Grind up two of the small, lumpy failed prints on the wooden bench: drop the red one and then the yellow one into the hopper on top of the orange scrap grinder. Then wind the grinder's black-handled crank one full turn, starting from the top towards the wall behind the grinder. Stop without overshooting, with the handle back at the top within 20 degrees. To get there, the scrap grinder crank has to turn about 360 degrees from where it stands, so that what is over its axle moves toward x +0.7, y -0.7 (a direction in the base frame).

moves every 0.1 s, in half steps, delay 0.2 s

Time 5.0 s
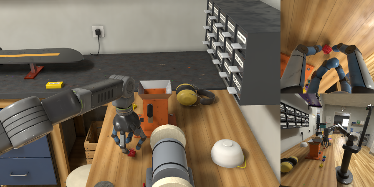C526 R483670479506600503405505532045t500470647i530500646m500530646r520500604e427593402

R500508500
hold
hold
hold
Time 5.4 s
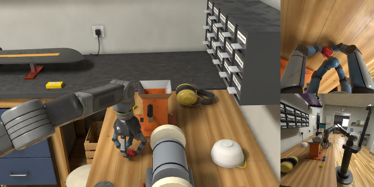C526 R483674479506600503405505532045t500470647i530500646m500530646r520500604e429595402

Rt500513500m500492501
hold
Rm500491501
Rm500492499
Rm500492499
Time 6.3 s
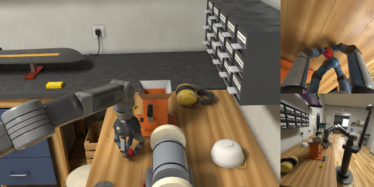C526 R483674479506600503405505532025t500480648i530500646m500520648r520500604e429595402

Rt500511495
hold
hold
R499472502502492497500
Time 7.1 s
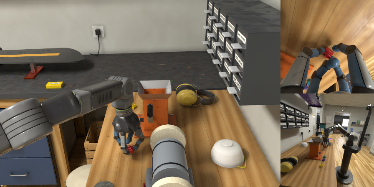C526 R483668479508600505404506527023t500480648i530500646m500519648r520500604e428594401

R508378513504460483500
R510380517504460483500
R509384526503460482500
R512390532503460482500
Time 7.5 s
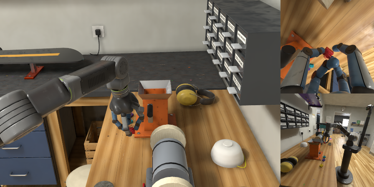C526 R484647481516598511401515505023t500480648i530500646m500519647r520500604e423587399

R513398541501460481500
R519404550502462480500
R526408557500462478500
R529416567500462478500
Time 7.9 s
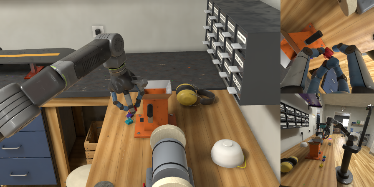C526 R486629487523596516405526482023t500480648i530500646m500519647r520500604e421584402

R532428573499462477500
R537444584499462477500
R543458593497462476500
R547480601497464476500
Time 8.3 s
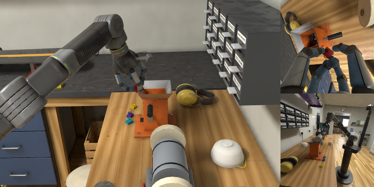C526 R492614499530593523416537461023t500480648i530500646m500519647r520500604e422584412

R546502602495464475500
R548530599497466473500
R547550594497466473500
R543566579495470475500e508538545
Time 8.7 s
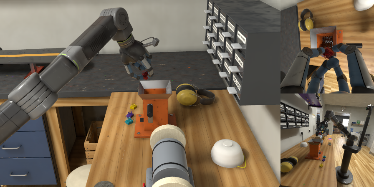C526 R499611516537589528432546443023t500480648i530500646m500519647r520500604e424590430

R533574562496472478500
R524570539495478482500
R517560524497484486500
R509540511
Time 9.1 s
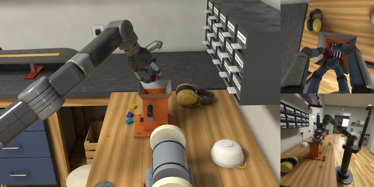C526 R506622529543584533451553431023t500480648i530500646m500518647r520500604e425597440

R505524503501496496500
hold
hold
hold
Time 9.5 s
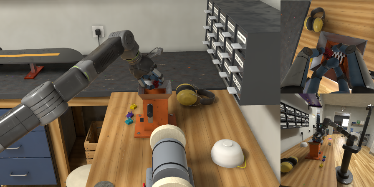C526 R508629532546582535458554428023t500480648i530500646m500518647r520500604e427600438

Rt500490500m500509500
Rt500489497m500508499
Rt500489496m500508499
Rt500487498m500509499
Rt500494501m500509500
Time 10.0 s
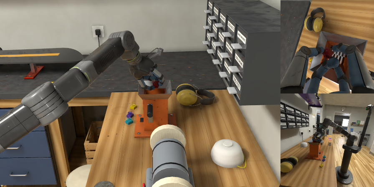C526 R508629532546582535458555428033t500473647i530500646m500522647r520500604e428600437

Rt500498502
Rt500503502
hold
hold
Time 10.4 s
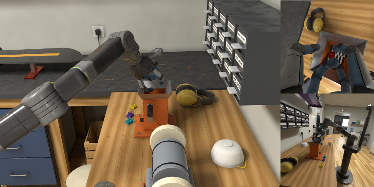C526 R508629532546582535458555428053t500464646i530500646m500532646r520500604e428600437

hold
hold
R491476496495488497500
R477454491491478492500
R449440489488464486500
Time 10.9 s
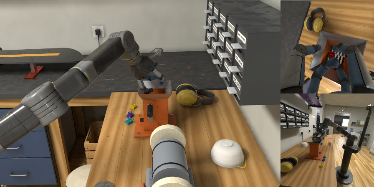C526 R508629532546582535458555428051t500466647i530500646m500534646r520500604e428600437

R422448492485456483500
R402474500484448481500e490454427
R393504511482442477500
R398540521482440477500
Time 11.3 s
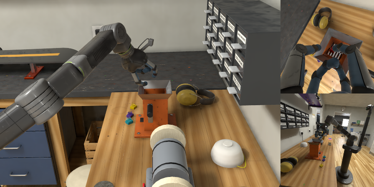C526 R501621530545581538475552418051t500466647i530500646m500534646r520500604e427594431

R407562533481440475500
R425582541482440473500
R441592549483440471500
R462602554483440471500
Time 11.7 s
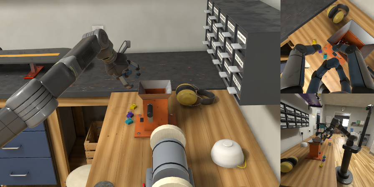C526 R482626534542579545517542411051t500466647i530500646m500534646r520500604e426590421

R478604560484440470500
R494604564486442468500
R505602567487446469500
R514592564488454472500
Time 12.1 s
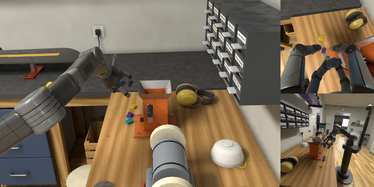C526 R475643544538577552554527420051t500466647i530500646m500534646r520500604e430596422

R519578557490460476500
R521562546492468480500
R519548535496476485500
R514530522498486489500
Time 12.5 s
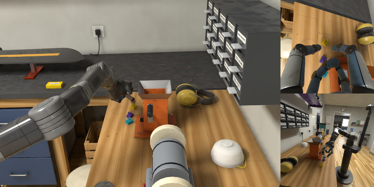C526 R477659555535574557577511438051t500466647i530500646m500534646r520500604e433607430

R508516513
R504506505499498497500
hold
hold
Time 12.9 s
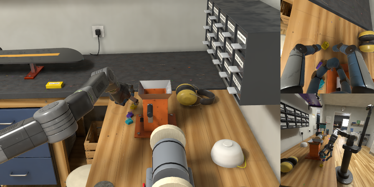C526 R479664559535573558583505444051t500466647i530500646m500534646r520500604e434612434

hold
R503516517500498500500
R507532532499496497500
R513544541
R517544539499498497500e491528548
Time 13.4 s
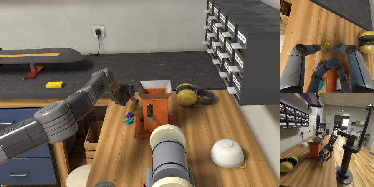C526 R480665560535573559583505445051t500466647i530500646m500534646r520500604e434613435

R518540534e489518544
R513532526e487508537
R510518517e491502523
R504508508
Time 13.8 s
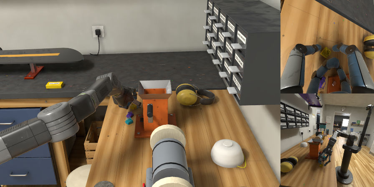C526 R483673567535573559584503446051t500466647i530500646m500534646r520500604e433618443

hold
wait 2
Rt500510500m500490500
Rt500515501m500492502
Rt500515500m500492502
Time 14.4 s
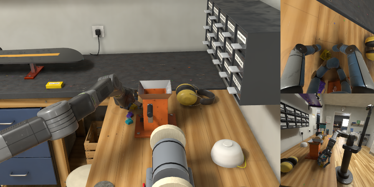C526 R483674568535573559584503446051t500466647i530500646m500534646r520500604e432619446

Rt500510499m500491500
Rt500505499m500489499
hold
Rm500492498
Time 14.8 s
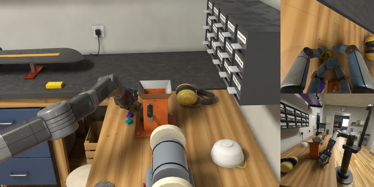C526 R483674568535573559584503446027t500482647i530500646m500525648r520500604e432619446

Rt500503499m501489496
Rt500505499m501487495
Rt500507498m501485493
Rt500509496m500484492
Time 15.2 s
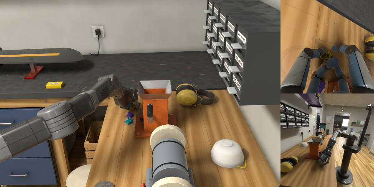C526 R483674568535573559584503446021t500482647i530500646m500519648r520500604e432619446

Rt500512494
hold
hold
R502472501498502496500
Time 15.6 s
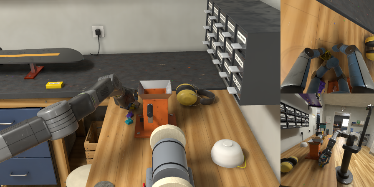C526 R483674568535573559584503446019t500482648i530500646m501517647r520500604e432619446

R503440499495504494500
R504402501492508490500
R506384499489510488500
R506378495489512488500e468440522
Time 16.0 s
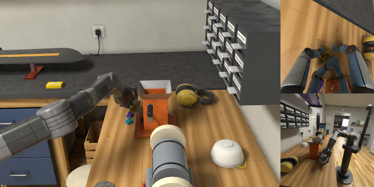C526 R484670568537573558584501445019t500482648i530500646m500517647r520500604e431617446

R508380489491514489500e467442519
R512390476493518493500e472446509
R514400466495520497500
R522410454496524499500
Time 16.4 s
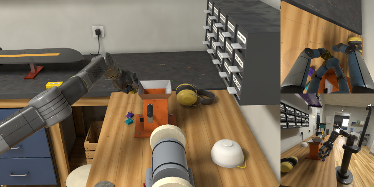C526 R485653568544573552580493441019t500482648i530500646m500517647r520500604e426607449

R528418446497528501500
R537428436499532504500
R543440428500536507500
R549456419499538509500
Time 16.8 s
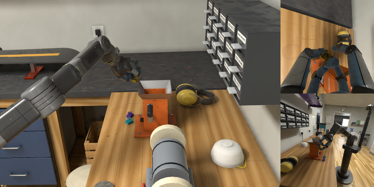C526 R489634560552574542571490430019t500482648i530500646m500517647r520500604e422600449

R549468415499540509500
R553484410500542507500e499484484
R551498409503544507500
R549512412501544506500
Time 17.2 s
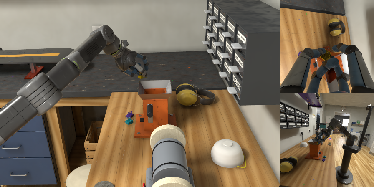C526 R495626549556576532557492418019t500482648i530500646m500517647r520500604e421597447

R547522418502542504500
R540526435501534503500
R533522450502526501500
R522516469500518500500
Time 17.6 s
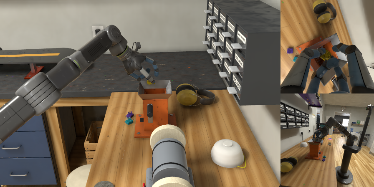C526 R504626533560578517534495406019t500482648i530500646m500517647r520500604e422595444

R513508482
hold
R501500498500502500500
R500500500
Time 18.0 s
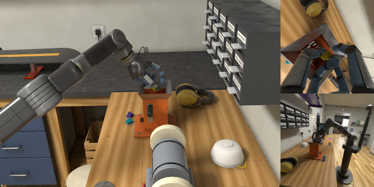C526 R510629524561579508519496402019t500482648i530500646m500517647r520500604e424596442

hold
hold
Rt500487498i505500500m500508499
Rt500489497
Rt500489497
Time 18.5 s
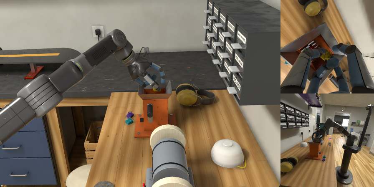C526 R510629524561579508518496402019t500482648i530500646m500517647r520500604e424596442

Rt500484499m500509500
Rt500490501m500511500
Rt500495502m500511500
Rt500501502
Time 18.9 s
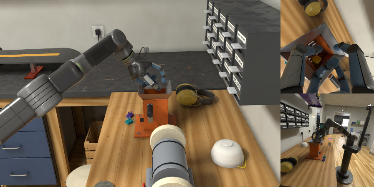C526 R510629524561579508518496402040t500469645i535500646m501525646r520500604e424596443

Rt500502501
hold
Rt500501500
hold
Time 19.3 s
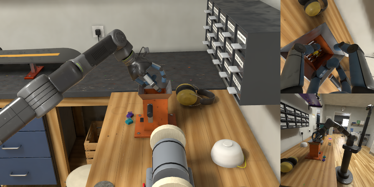C526 R510629524561579508518496402056t500463647i535500646m501535646r520500604e424596443

hold
R490478490510508500500
R478458480521516498500e491454450
R466450462531522494500
R459464450533524494500
R456480438535524495500
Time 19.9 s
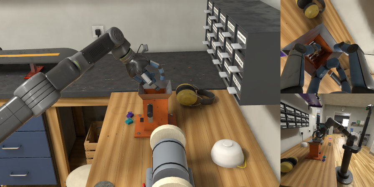C526 R508625522563577510513503401055t500464647i535500646m501536646r520500604e423593439

R455492435537524496500
R460504435537524496500
R465512439537524499500e454450415
R470520438537524499500
